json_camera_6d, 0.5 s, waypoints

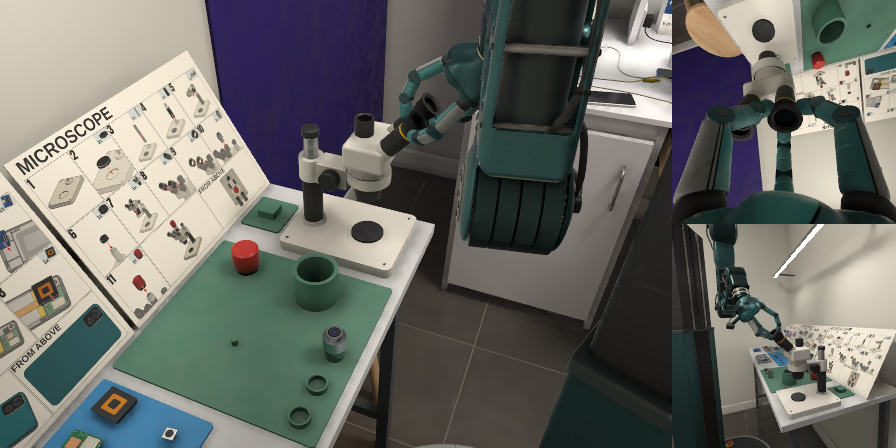R 118 -145 826, -59 43 69, -78 -7 -62, 28, tips 0 -21 151, 20 12 151, -19 11 151. Base. Camera 677, -1 -78 -63
{"arm": {"position": [0.118, -0.145, 0.826], "rotation": [0.216, 0.901, -0.376, -0.780, -0.073, -0.622], "gripper": 0.028, "thumb": [0.000, -0.021, 0.151], "index": [0.020, 0.012, 0.151], "middle": [-0.019, 0.011, 0.151]}, "base": [0.000, 0.000, 0.000]}

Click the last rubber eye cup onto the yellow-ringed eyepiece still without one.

{"arm": {"position": [0.122, -0.149, 0.821], "rotation": [0.215, 0.901, -0.377, -0.780, -0.073, -0.622], "gripper": 0.041, "thumb": [0.000, -0.030, 0.151], "index": [0.027, 0.016, 0.151], "middle": [-0.027, 0.016, 0.152]}, "base": [0.000, 0.000, 0.000]}
